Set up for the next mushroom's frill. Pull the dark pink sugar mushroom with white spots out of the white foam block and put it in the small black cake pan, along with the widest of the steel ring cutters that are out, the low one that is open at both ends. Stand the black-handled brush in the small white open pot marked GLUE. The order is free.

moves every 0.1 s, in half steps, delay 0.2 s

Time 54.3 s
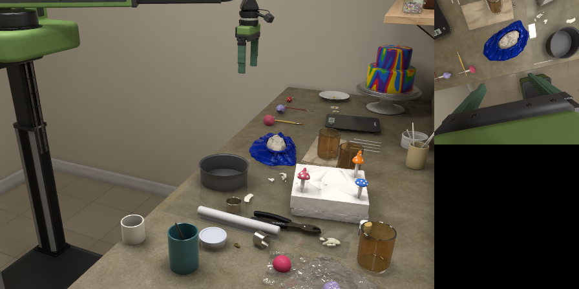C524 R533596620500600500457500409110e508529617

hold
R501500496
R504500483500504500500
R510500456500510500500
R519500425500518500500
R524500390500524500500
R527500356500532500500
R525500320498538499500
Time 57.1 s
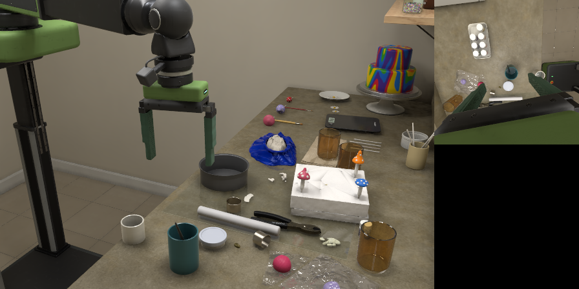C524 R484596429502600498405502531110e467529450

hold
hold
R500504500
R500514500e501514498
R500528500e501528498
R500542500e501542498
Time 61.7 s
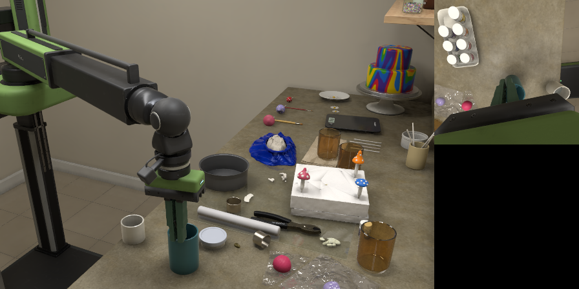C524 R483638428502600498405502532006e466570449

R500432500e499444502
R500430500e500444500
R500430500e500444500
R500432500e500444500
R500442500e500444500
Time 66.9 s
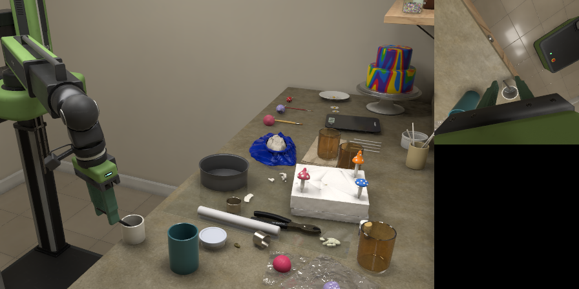C524 R441644455509599509429500571058e422577470

R500500500
hold
hold
R502500501
R516500506499492502500
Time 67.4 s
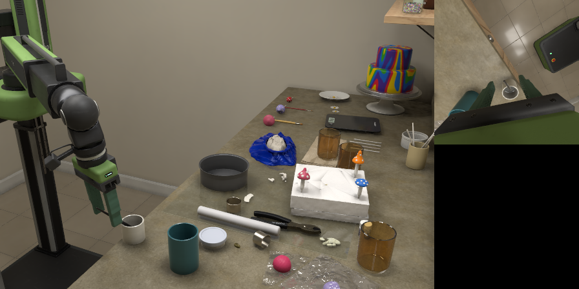C524 R441644454509599509429500571064e422577470

R547500516497478500500
R589500530494460500500
R634502549493442502500
R669502569492426501500
R694502589492414501500
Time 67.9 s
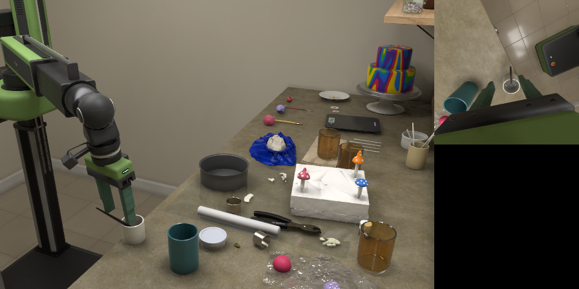C524 R453644459506599508417501555064e434577474

R706502610490406499500
R706500625490404502500
R694500633492408501500
R670500630492418501500
R638500613494434500500
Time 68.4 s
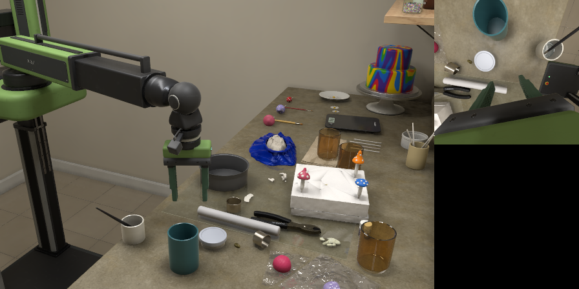C524 R496644482500600503400501491064e476577495

R597500584496452499500
R557500550498472499500
R525500523
R506500508501496498500
hold
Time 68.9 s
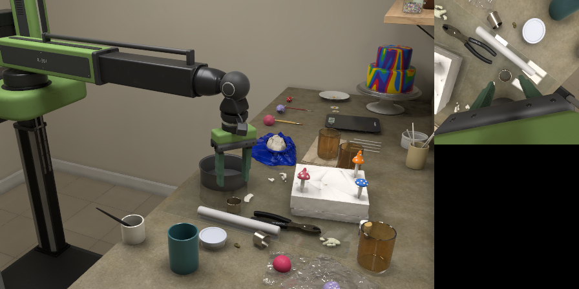C524 R516644498499600500409499458064e495577511

R500500500
hold
hold
R500508500e500508500
R500522500e500522500
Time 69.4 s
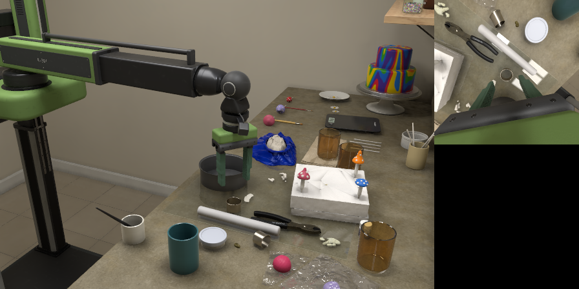C524 R516644498500600500409500458064e494577511

R500542500e500538500
R500558500e500550500
R500570500e500556500
R500570500e500556500
R500570500e500556500
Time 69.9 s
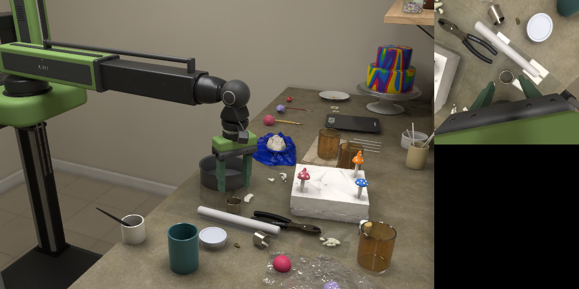C524 R516652498500600500409500458064e494585511

R500566500e500556500
R500556500e500556500
R500538500e500538500
hold
hold
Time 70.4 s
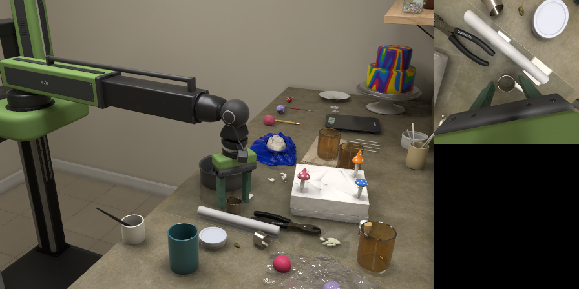C524 R516664499500600500409500458064e494597511

hold
R500498500500500500475
hold
hold
hold
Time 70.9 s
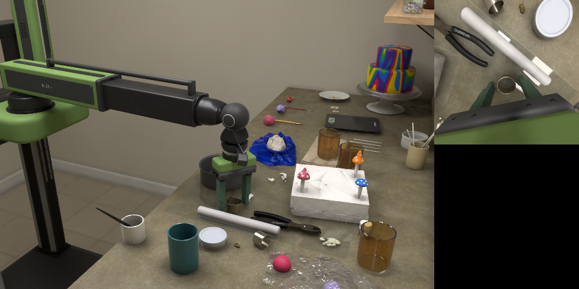C524 R516664499500600500409500458048e494597511

hold
hold
R500498500500500500494
R500486500e500486500
R500468500e500468500
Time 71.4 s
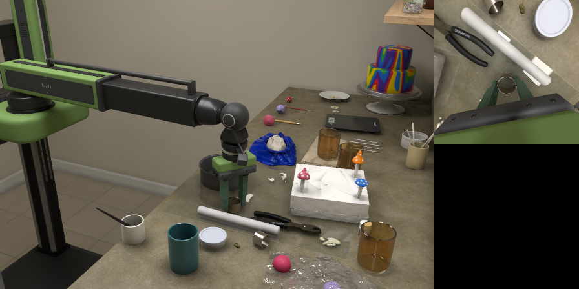C524 R516664499500600500409500458042e494597511

R500448500e500454500
R500436500e500446500
R500432500e500444500
R500436500e500444500
R500446500e500446500
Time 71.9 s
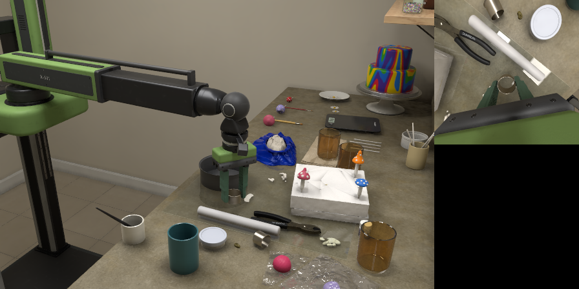C524 R516655499500600500409500458042e494588511

R500464500e500464500
hold
hold
hold
hold
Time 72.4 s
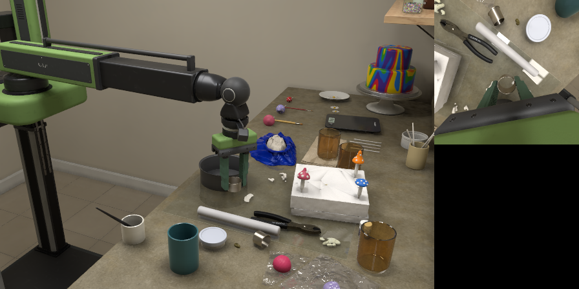C524 R516648499500600500409500458042e494581511

R498500509500494500500
R494500532500482500500
R485500568500462500500
R472500605500440500500
R459500633500422500500
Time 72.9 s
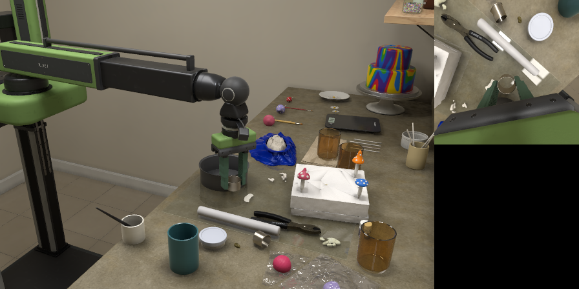C524 R515648503500600500414500450042e493581516

R449500648500412500500
R444500648502408501500
R443500637502414501500
R449500614502426501500
R462500580502448501500
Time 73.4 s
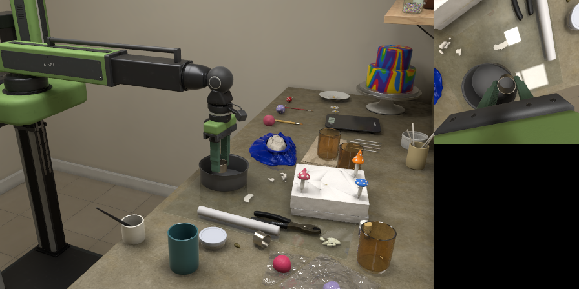C524 R505648533501600499459500409042e481581543

R478500545502470501500
hold
hold
R500500500
hold
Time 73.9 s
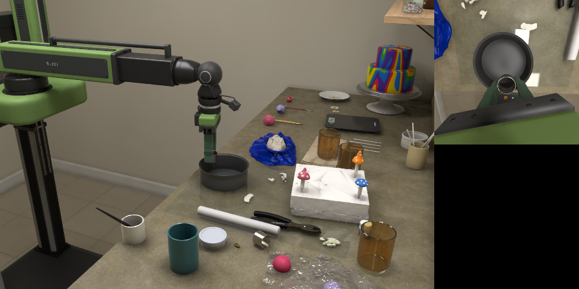C524 R500648543500600500482500402042e476581552

hold
R500502500
R500512500e500512500
R500528500e500528500
R500546500e500542500
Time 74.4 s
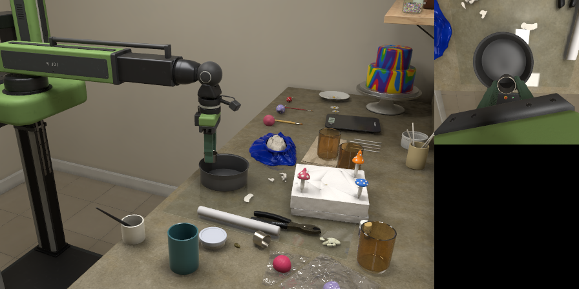C524 R500649543500600500482500402042e476581552

R500560500e500552500
R500566500e500556500
R500562500e500556500
R500552500e500552500
hold
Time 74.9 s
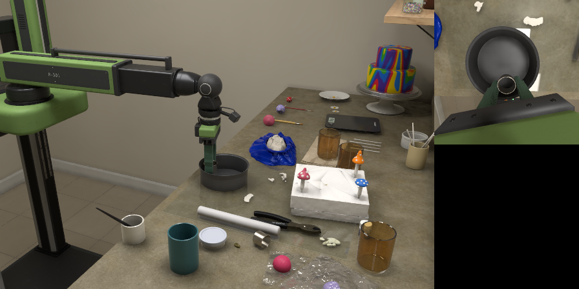C524 R500659543500600500482500402042e476592552

hold
hold
hold
R500500500500500500514
R500500500500500500511
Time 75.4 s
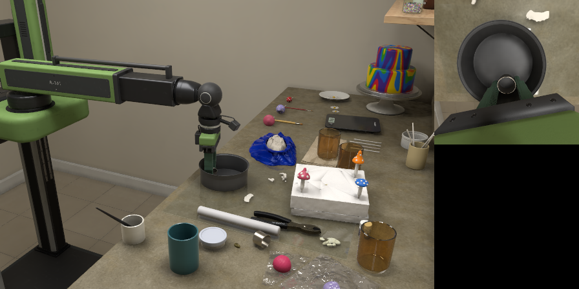C524 R500663543500600500482500402042e476596552

hold
hold
hold
hold
R500496500
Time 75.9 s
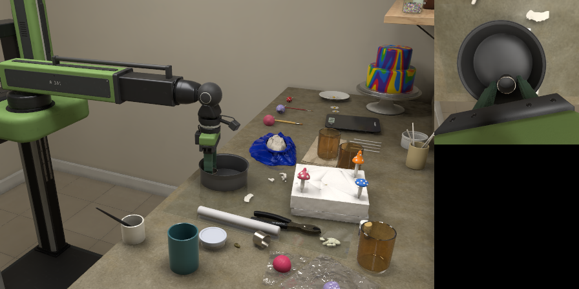C524 R500663543500600500482500402053e476596552

R500482500e500482500
R501464498e500464500
R501446498e500452500
R500436500e500444500
R500436500e500444500
